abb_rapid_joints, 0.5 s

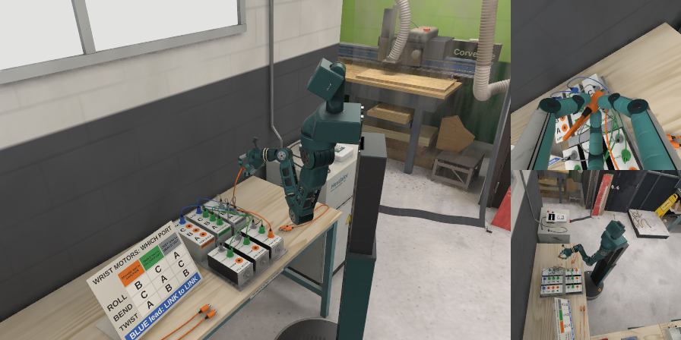R joints 51 10 141 44 -77 140, 441 -256 362, 64 -31 -70, -76 -16 -63, 15, tips 0 -17 152, 10 6 149, -16 9 152. Torso joints 783. Base. Camera -25 1326 1252, 22 -85 -48, -97 -24 -2
MoveAbsJ [50.8,10.3,140.9,44.2,-76.8,140.0], vmax, fine, tool0;
g_MoveTo 15.4;
Set_thumb [0.0,-17.4,152.1];
Set_index [10.4,6.0,149.3];
Set_middle [-16.1,9.3,151.7];
Set_torso [782.6];
Set_base [0.0,0.0,0.0];

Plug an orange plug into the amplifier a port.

MoveAbsJ [44.3,11.9,139.7,46.7,-78.1,144.7], vmax, fine, tool0;
g_MoveTo 0.6;
Set_thumb [-1.0,-9.2,147.9];
Set_index [7.3,5.0,147.3];
Set_middle [-6.1,0.3,145.7];
Set_base [0.1,0.0,0.0];
